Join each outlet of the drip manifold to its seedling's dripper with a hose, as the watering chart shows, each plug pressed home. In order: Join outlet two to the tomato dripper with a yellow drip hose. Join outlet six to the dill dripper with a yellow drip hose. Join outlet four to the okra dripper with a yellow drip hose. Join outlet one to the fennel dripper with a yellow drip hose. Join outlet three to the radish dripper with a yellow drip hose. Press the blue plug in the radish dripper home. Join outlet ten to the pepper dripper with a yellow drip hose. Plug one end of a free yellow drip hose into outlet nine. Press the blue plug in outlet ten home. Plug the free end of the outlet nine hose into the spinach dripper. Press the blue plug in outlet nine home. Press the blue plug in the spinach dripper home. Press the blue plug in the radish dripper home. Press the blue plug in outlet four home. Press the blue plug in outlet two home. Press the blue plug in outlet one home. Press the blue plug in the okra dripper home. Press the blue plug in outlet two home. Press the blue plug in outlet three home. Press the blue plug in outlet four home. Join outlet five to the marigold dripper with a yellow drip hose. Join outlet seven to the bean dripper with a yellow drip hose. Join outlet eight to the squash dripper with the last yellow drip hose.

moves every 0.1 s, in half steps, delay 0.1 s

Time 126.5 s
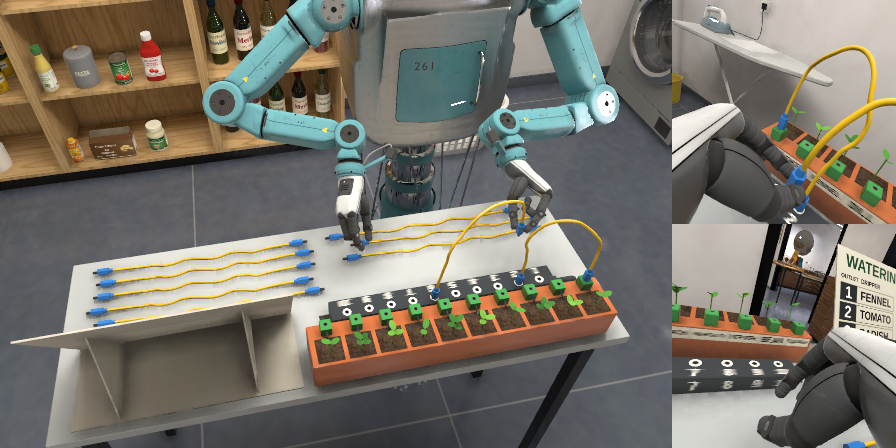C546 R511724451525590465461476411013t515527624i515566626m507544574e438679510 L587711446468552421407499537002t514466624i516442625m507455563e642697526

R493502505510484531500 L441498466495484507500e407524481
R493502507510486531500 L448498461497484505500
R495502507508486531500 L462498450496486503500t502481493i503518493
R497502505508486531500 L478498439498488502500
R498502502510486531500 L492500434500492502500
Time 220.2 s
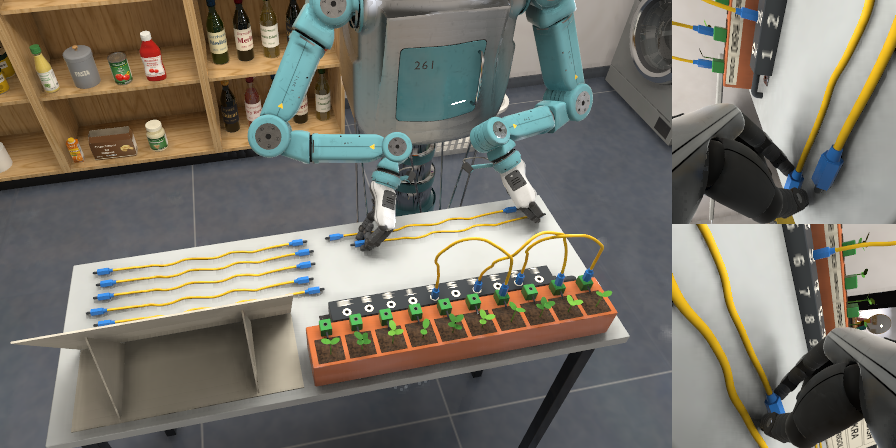C546 R512741465444582486521498402006t514532624i515561625m506544574e461693501 L614741485557582507483503598005t515468625i516440626m506457574e642705548

Rt501504500i500495500 Lt500495500i500503500
Rt501501500i500499500 Lt501486495i502515494m500500499
Rt503515495i503486494m500500498 Lt503472488i505529486m501500497
Rt504528488i505473487m500500497 Lt504470486i506531484
Rt506537481i507465480 Lt503477491i504522490m500500497
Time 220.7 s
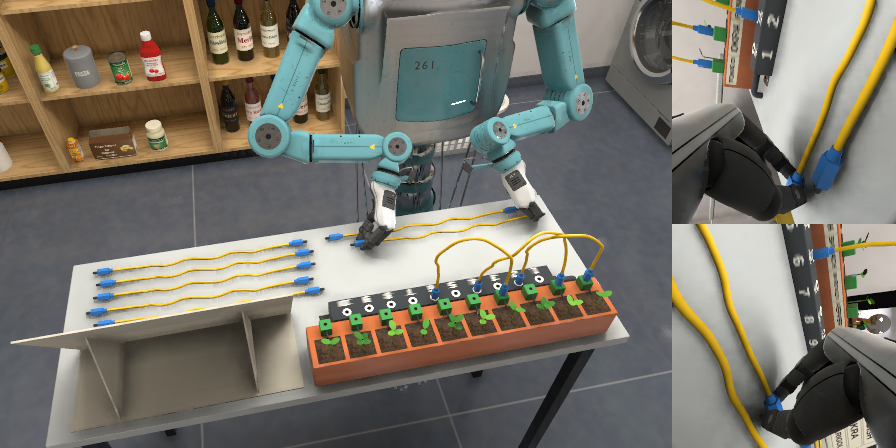C546 R512741465444582486521497402002t514534624i516559625m506544573e461693501 L614741485557582507483503598001t514466624i516443626m507457572e642705548

Rm500500497 Lt503483494i503518493m500500497
Ri507465480m500500497 Lm500500497
Rm500500497 Lt504479492i503522490m500500497
Rm500500497 Lt504475490i503525488m500500497
R500500500t506533483i507466481m500500497 L500498500t504477491i504524489m500500497
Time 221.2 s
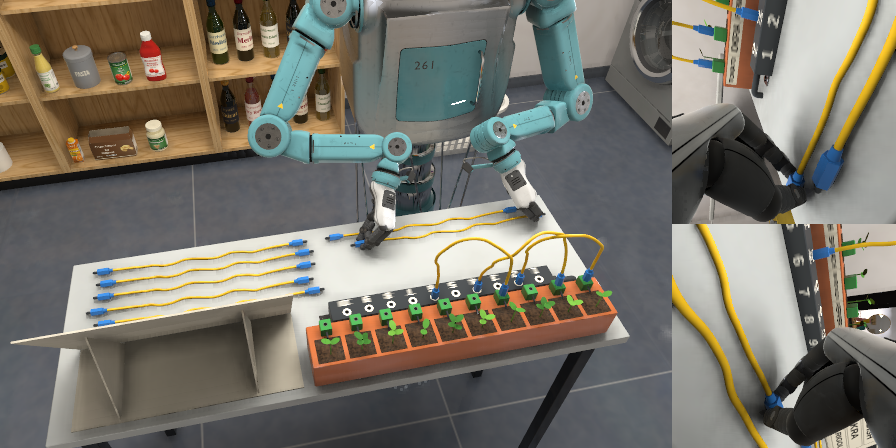C546 R512741465444582486521497402001t513536623i516559625m506544568e461693501 L614741485557582507483503598002t514466624i517443626m506456567e642705548

R502490500t507535482i508465480m500500497 L500488498t503483494i503518493m500500497
R502478500t506529487i506470485m500500497 L498476498m500500497e490504502
R506464499t505522491i504477490m500500497 L497466496e483508505
R508456499t504515495i503483494m500500497 L497458494500498502500e476510504
R513452495499504492500 L494452489495494507500m500499499e472510505
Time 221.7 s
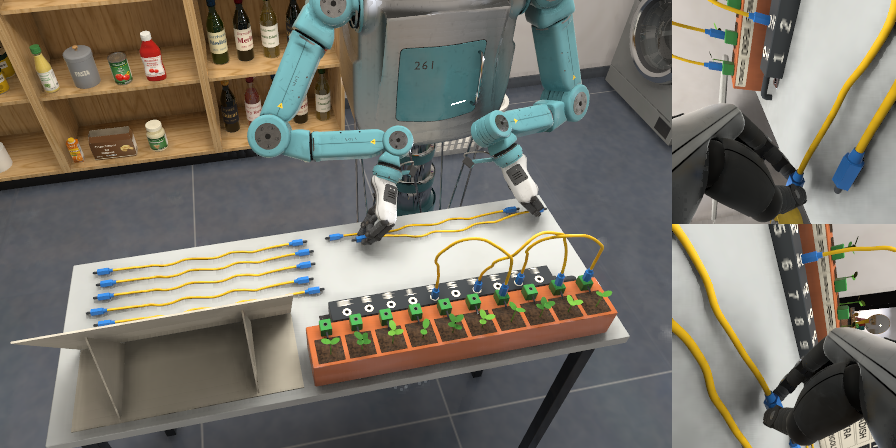C546 R513733464445582486521497402002t514535624i517559625m506544563e461692499 L613733484556583507482503598002t514467624i516443626m507456564e639707549

R517454493495508483500m500501498 L493450485488492512500e469512508
R517460493494512477500 L493456485483488517500e466514513
R517468493493514473500 L493464485481486520500t504480493i504519492e464514515
R515472493492514471500 L495468483480484522500t503482494i503518493e472508511
R515474493490514469500 L495472483478484522500
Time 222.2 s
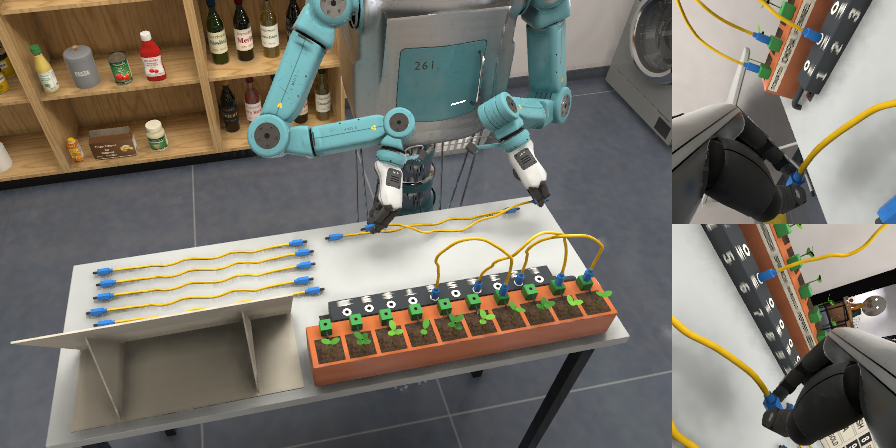C546 R518725463462591486509488401003t514534624i516559625m506545562e461692499 L611723480541591500470513595002t514466624i518443626m507455563e630710552

R515476493490514469500 L495478485478484522500t504482494
R513480495492516469500e493502507 L497480484478484524500
R515482493492516469500 L495482485478484524500
R515484493490514469500 L495484483478484522500
R517486493491514471500 L495488483478484522500
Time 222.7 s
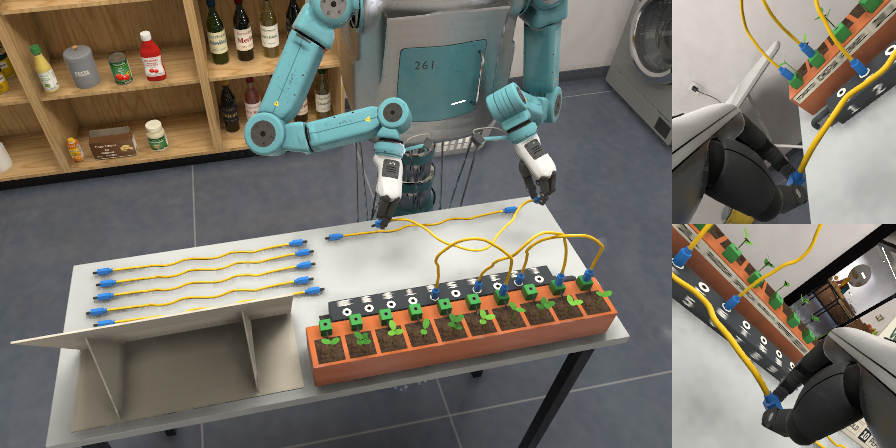C546 R523719460490597480489479403003t515534624i516559625m506545562e460693502 L609718474519597484450523584003t516467624i516443626m507455563e626711554

R517488491491514471500 L495492483478484524500
R517490491491514471500 L496498478478484524500t502482494
R516490489491512471500t503519493i503482492m500500501 L498500476478484522500e494502511
R516492487493512473500t503517494i503483493 L499502476478484522500t502480493i504519492e507500505
R516494487493512473500 L501502475478484522500t502476490i504523489e516498501
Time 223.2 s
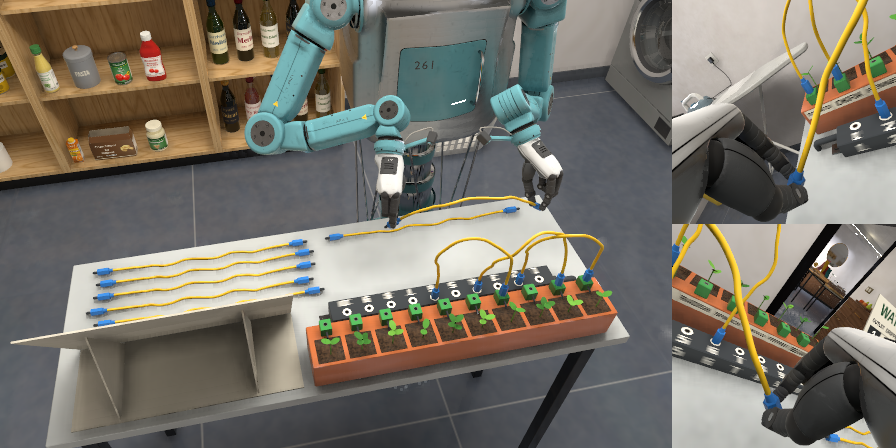C546 R528716457510596473473477407003t515534624i516558625m506545562e460695505 L607717469503595469435525571003t516467624i516442626m507455563e624712557

R517496485493512473500i502484494 L501504475478486524500t502478491i504522490m500499499e509498506
R517496485493512475500 L502504477478486524500t503483494i500518492e498500511
R517494483491512475500 L501504475478484524500t505479492i502521490e501500506
R517494483491512475500 L501504473478484522500t505482494i503517493e510498498
R517496481493512475500 L503506471478484522500t504482494e504498499
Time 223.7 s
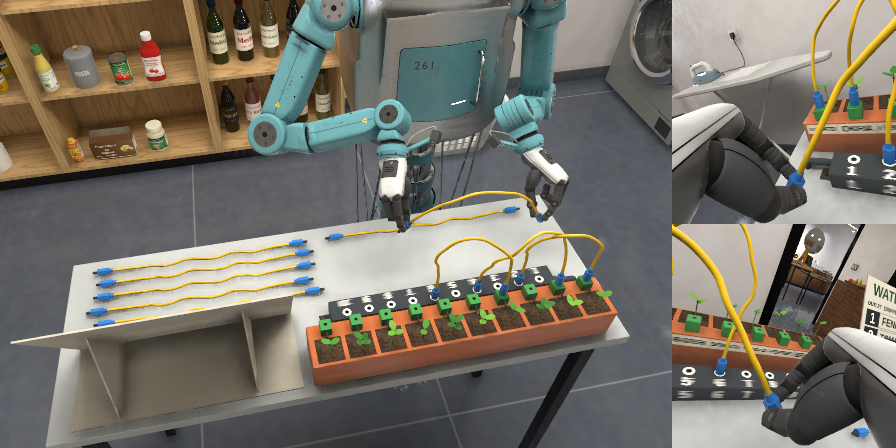C546 R534715453529589464457479412003t515534624i516559625m506545563e462698508 L607718461488586450420522556003t515467624i516443625m507455562e626711558

R517496483493512475500 L503506471478484524500e493500503
R519496482493512475500 L503506471480484524500e496500499
R519496480491512475500 L501506471480484524500e504500491
R520496478491514473500 L500506467478484522500e500500490
R520496478492514471500 L499508464478486522500e495500487
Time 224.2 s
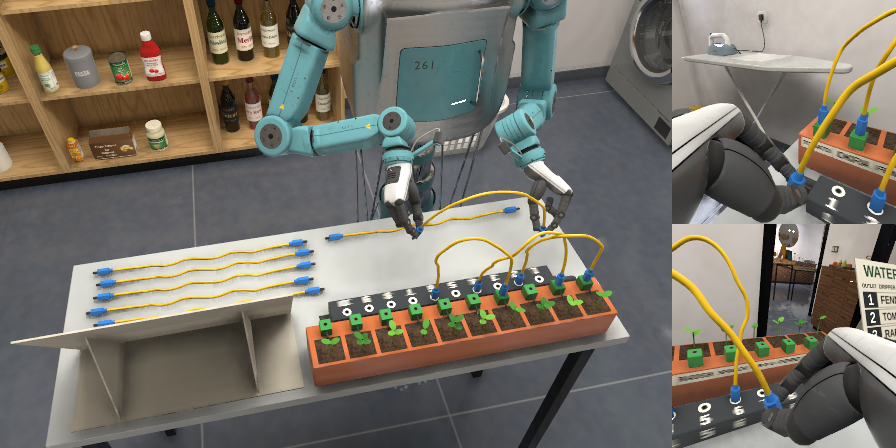C546 R540713446546575453441486421003t515534624i516559625m506545563e466701511 L607719451479568430408510538003t515467624i516443625m507455562e626711557

R522496478492512471500 L499510462480486522500e500498478
R522498478493512473500 L498512458483488519500e506496468
R521498480494512477500 L496514456488492512500e509492460
R517498485494510479500 L494516456493496507500e510490457
R514498487495508483500 L493522465e506492464
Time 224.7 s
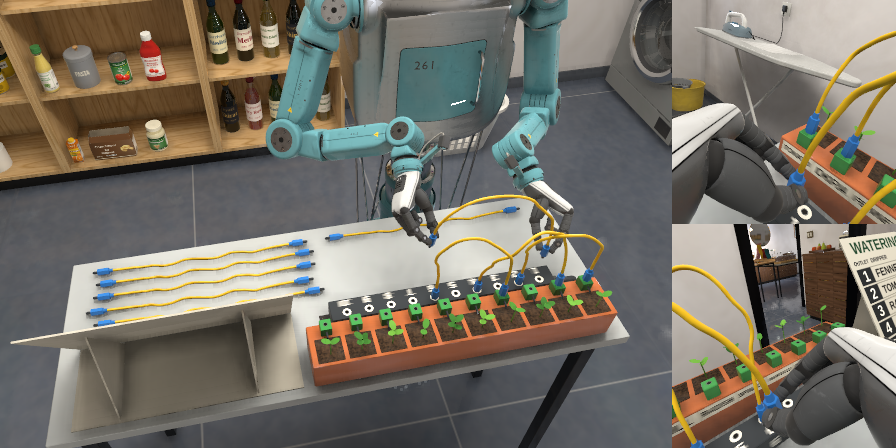C546 R546712440556561443431496428003t515534624i516559625m506545563e472704513 L606723439476557421405502530003t515467624i516443625m507454562e627710548

R510496490496506489500 L493528473t502481494e505492471
R507498495 L492524481e506492477
R504498497497502496500 L495518487e507494480
hold
L500502498
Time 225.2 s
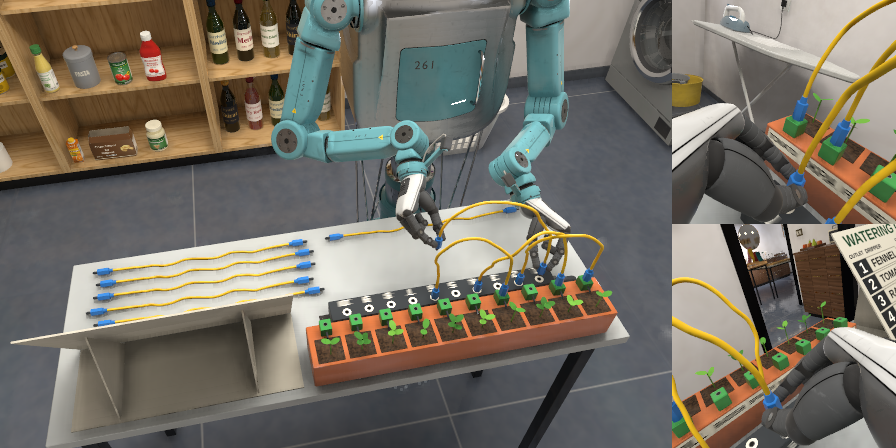C546 R547711439557557441429498430003t515534624i516559625m506545563e474705514 L604727435476557421405502530003t515467624i516443625m507454562e628708543

R500500500 L500500500
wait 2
L502504500500498498500
L504506497
L502506498
L500504500
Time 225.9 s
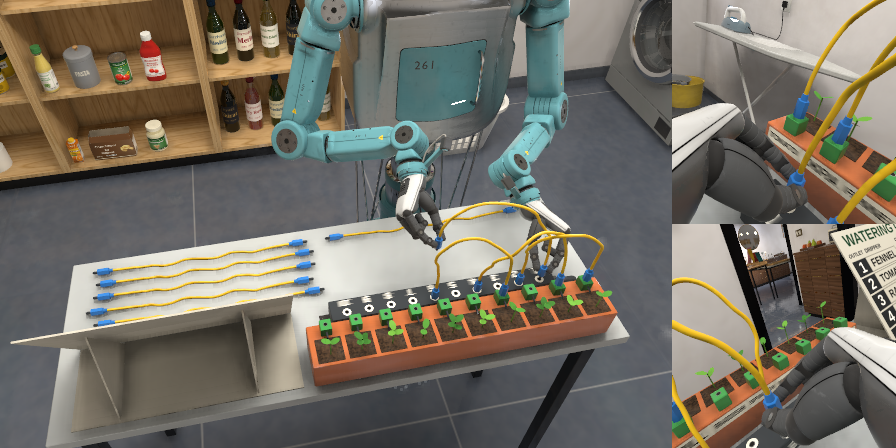C546 R547711439557557441429498430003t515534624i516559625m506545563e474705514 L605729435477557421404503529003t515467624i516443625m507454562e628708543

L500504502
L500506500
L500508500
L500508500
L500510500
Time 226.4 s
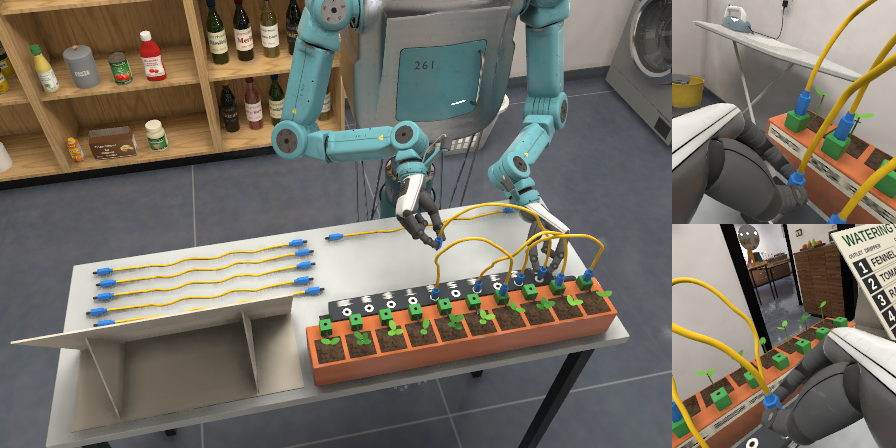C546 R547711439557557441429498430003t515534624i516559625m506545563e474705514 L605730435477557421404503529003t515467624i516443625m507454562e627709543

L500510500
Rt502517494i503483493 L500508500t502479492i503518492
Lt502476490i504522490
Lt503472488i505525488
Lt503469486i506529485
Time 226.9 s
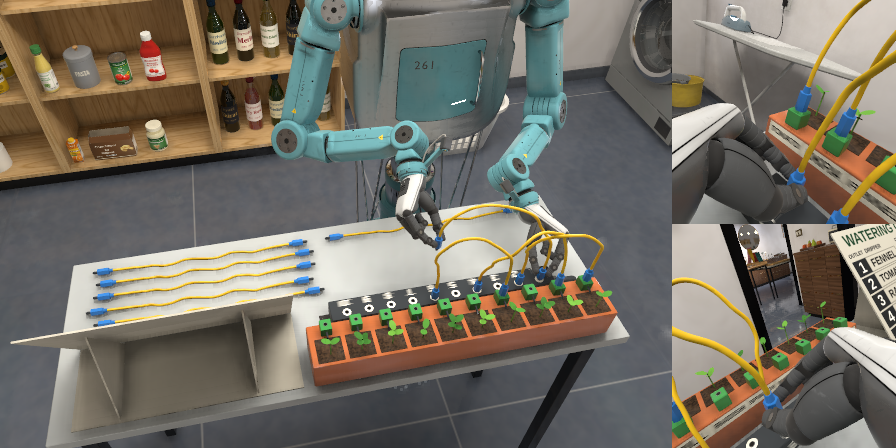C546 R547711439557557441429498430002t514534624i516558625m506545563e474705514 L604731435477557421404503529002t516466624i516443625m507454562e627709543

Lt503466484i506532482
L500506500t504463481i507535479
L500510502
L502512502
L502514502
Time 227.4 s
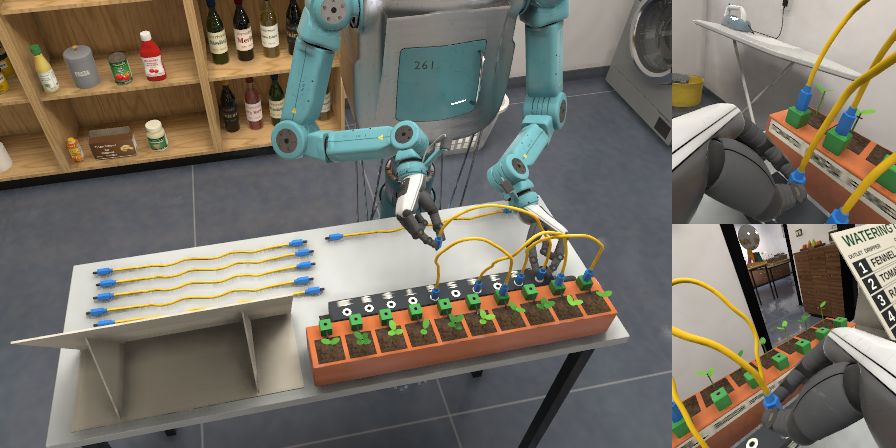C546 R547711439557557441429498430002t514534624i516558625m506545563e474705514 L604731435477556421404503529002t516466624i516443625m507454562e627709543

hold
L500514500
L500516500
hold
L502514500
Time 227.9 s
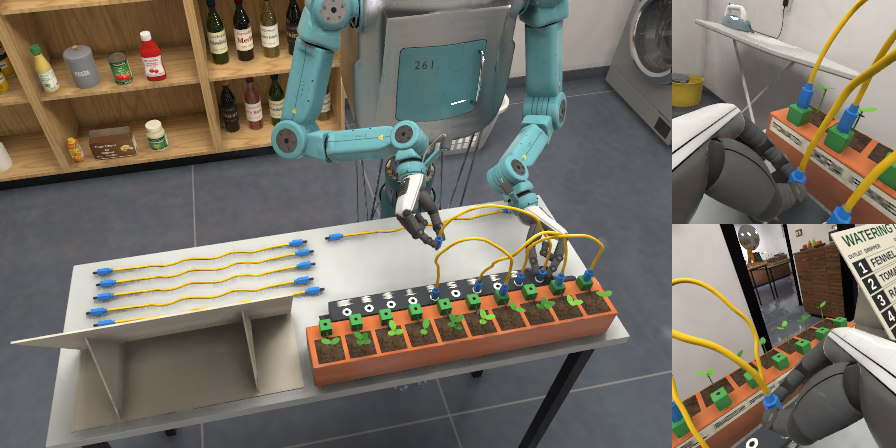C546 R547711439557557441429498430002t514534624i516558625m506545563e474705514 L604732435477556421404503529002t516465624i517443625m507454562e627709544

L502514500
hold
hold
hold
L500508502
L500504502
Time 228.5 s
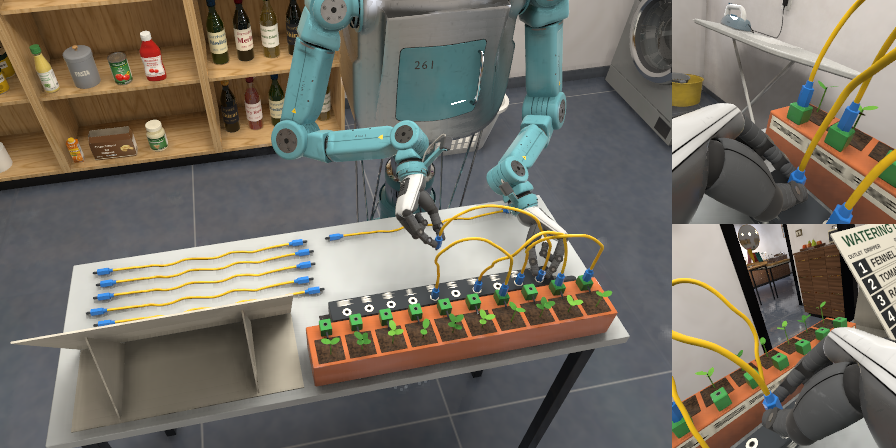C546 R547711439557557441429498430002t514534624i516558625m506545563e474705514 L604733435477556421404503529002t516465624i517443625m507454562e627709544

L502500500
L502496500
L502494500
L502492500t503467484i506532482
Lt504464481i507535479
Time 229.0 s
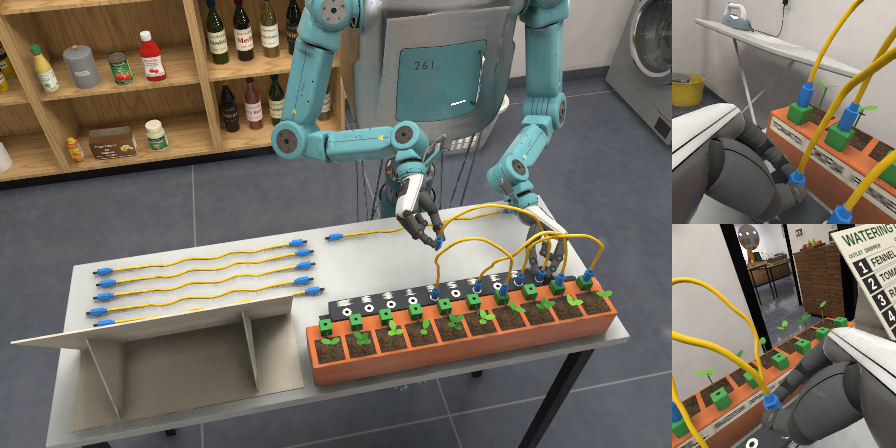C546 R547711439557557441429498430002t514534624i516558625m506545563e474705514 L604732435477557421404503529002t515466624i516443625m507454562e627709544

hold
L502496500
hold
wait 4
L500500500500500500500
hold
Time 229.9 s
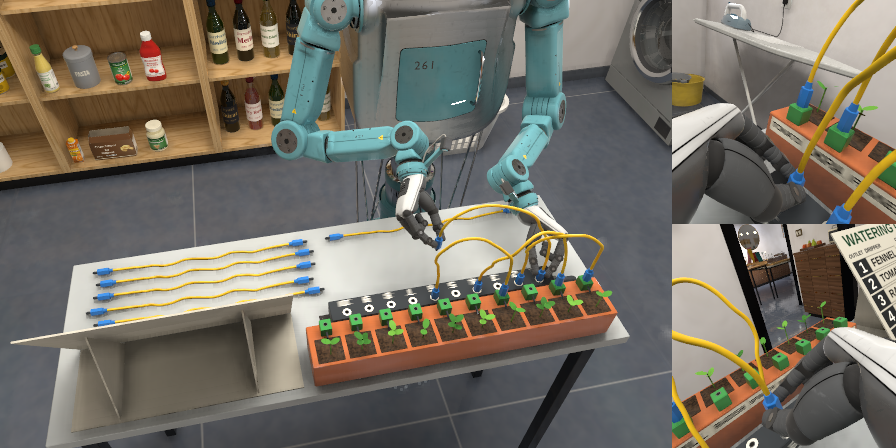C546 R547711439557557441429498430002t514534624i516558625m506545563e474705514 L604732435477557421404502529002t514465624i516443625m507454562e627709543

hold
hold
L500500500
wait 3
Lt503472488i505528486
Lt501490497i502510497
Lt500501500i500499500
Lt500501500
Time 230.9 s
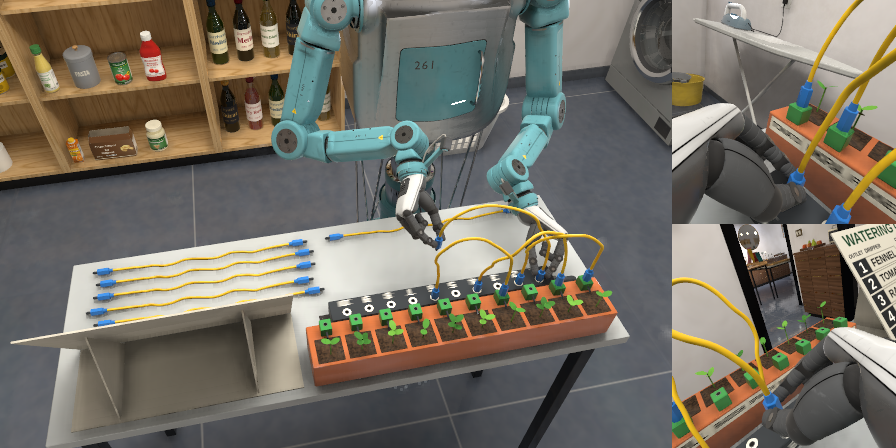C546 R547711439557557441429498430002t514534624i516558625m506545563e474705514 L604732435477557421404502529004t514467624i517442626m507454562e627709543

Lt500501500i499499500
Lt500501499i499498499
Lt500505499i499495499m500500502
Lt501507500i500492500m500503504
Lt501505500m500500505
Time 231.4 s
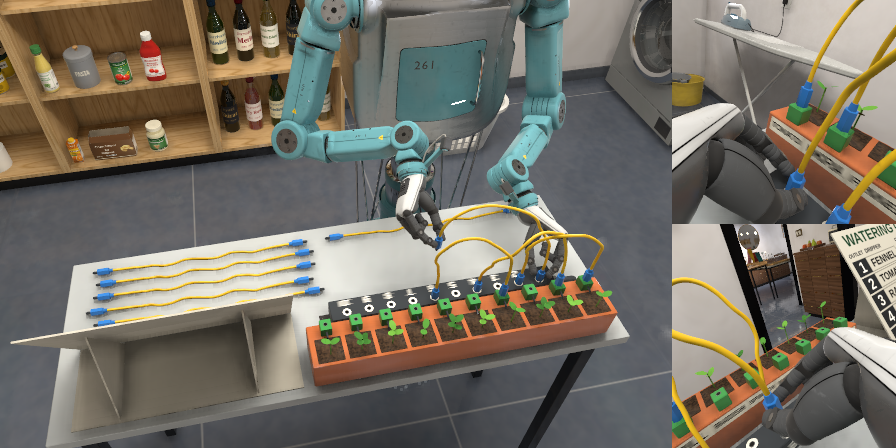C546 R547711439557557441429498430002t514534624i516558625m506545563e474705514 L604732435477557421404503529013t515473624i515435625m507456565e627709543

Lt501502501m500500505
Li499499500m500500504
Lm500500502
L500500502m500500502
L504494511m500500502
L508488523500500498500
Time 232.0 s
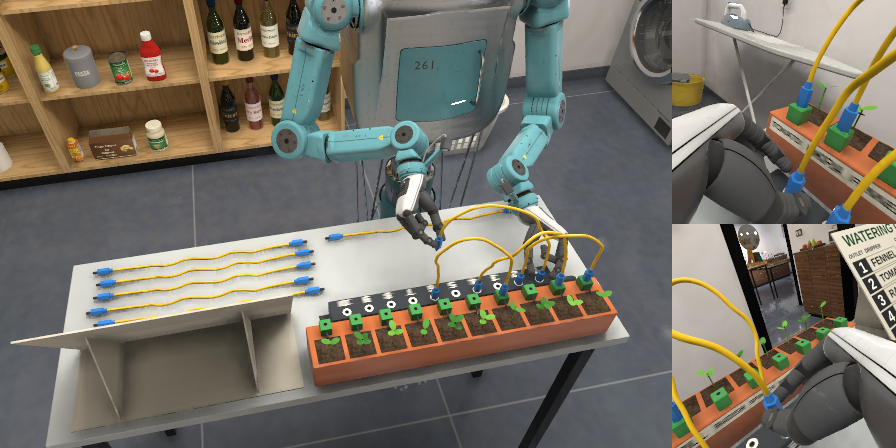C546 R547711439557557441429498430002t514534624i516558625m506545563e474705514 L605732436477557421404503529015t515474624i515432625m507456570e627709544

L513484534m499500502
L518482539m499500502
L525476544m500500502
L529472547m500500502
L523474559i500501500m500500502e537494548
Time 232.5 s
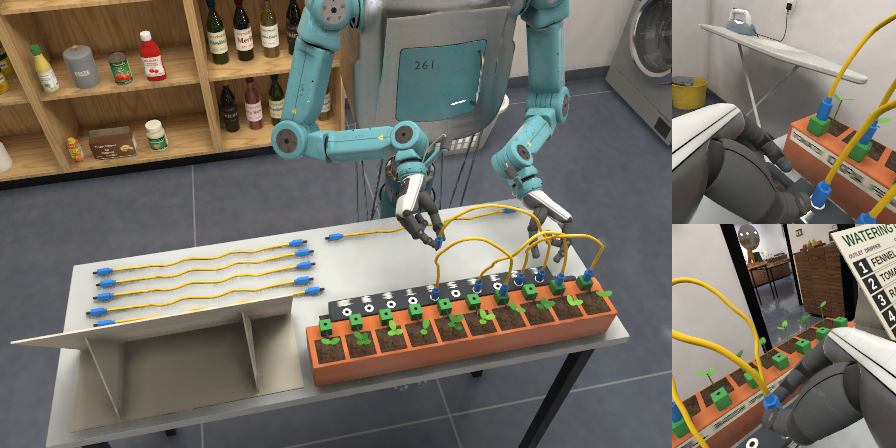C546 R547711439557557441429498430002t514534624i516558625m506545563e474705514 L610727446478557421405503530015t515474624i515432625m506456572e634709554

L513480569502500498500e535492555
L496488578508506490500e524492554
L482494579513510483500e519492549
L478500569518514478500
L482502556522516476500
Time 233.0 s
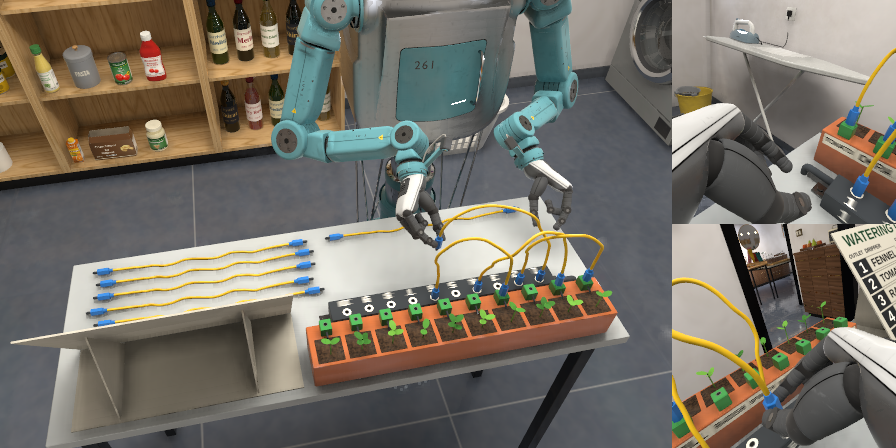C546 R547711439557557441429498430002t514534624i516558625m506545563e474705514 L609723467479566428408511537014t515474624i515433626m506456574e641707567

L486502545522516476500
L487502541522516478500
L488502535522516476500
R502500500 L489502529522516476500e510498488
R513498502502500500500 L490502524522516476500
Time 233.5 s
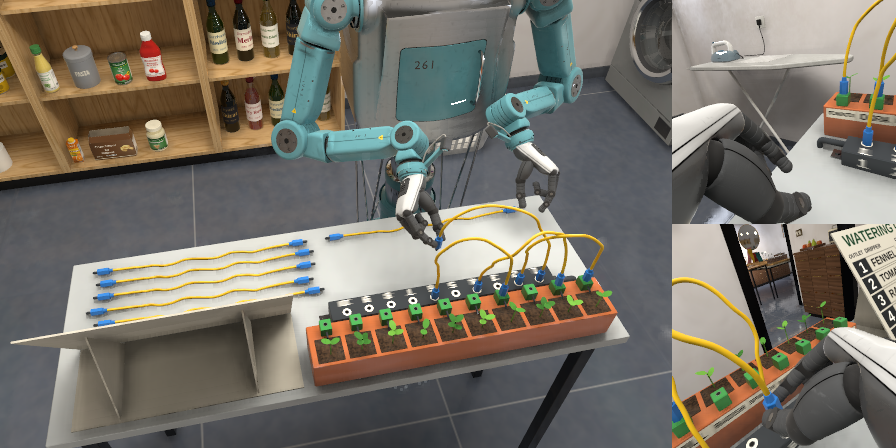C546 R547711439557557441429498430002t514534624i516558625m506545563e474705514 L607724478487583446418522553014t515474624i515433626m506456574e643706568

R525496505 L492502522524516475500
R538494507502502500500 L492502520524516477500
R546494506502502498500 L491504516522516478500
R551494503502502498500 L490506514522516476500
R555494500e555502488 L490506514522516476500
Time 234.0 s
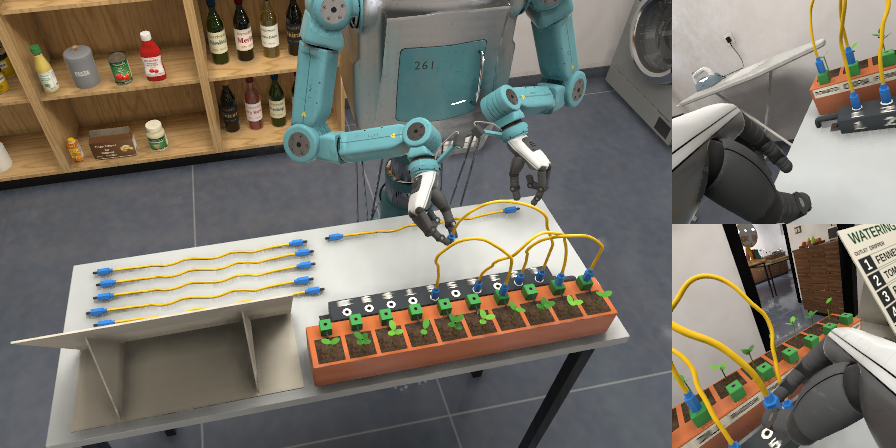C546 R556710440557557441428500430002t514534624i516558625m506545563e485707513 L605725484499593463431526568014t515474624i515433626m506456574e643706563

R554494496500504500500e556498483 L490506512522516476500
R553494492e556496485 L490508510522516478500e485506483
R550496486502502498500e554494486 L489508508522516478500e474510491
R547496481500502498500e550490483 L489508508522516476500e467512496
R540498474500502500500 L489508508522516476500e465512498
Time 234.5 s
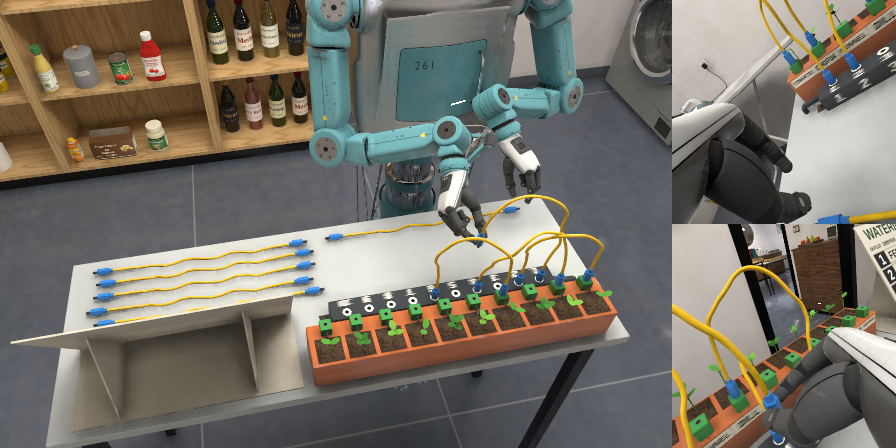C546 R571709437555557439426500433002t514534624i516558625m506545563e500706508 L603728488519597483451524583014t515474624i515433626m506456574e637709560

R531498472 L491510506522516476500e465510498
R522498476 L491510506522516476500e465510498
R515500481 L491508506522516478500e465508498
L491508504522516478500e465508498
R502498498 L493510503520514478500e465508500
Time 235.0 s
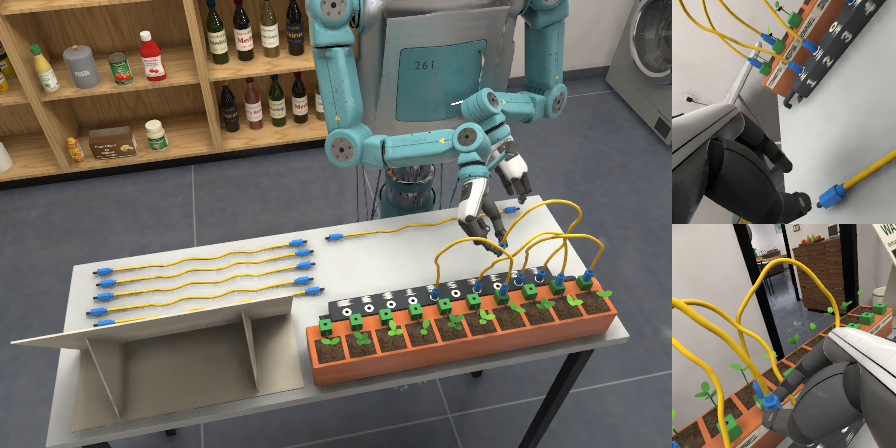C546 R577708431555557439426500433002t514534624i516558625m506545563e506703505 L601730490539592498469515594014t515474624i515433626m506456574e628711559

R500500500500502500500 L493510503519514480500e468506502
L492508501515512483500e477504496
R500500500 L494506501514510485500
L496506501512508486500
L496506501508508490500
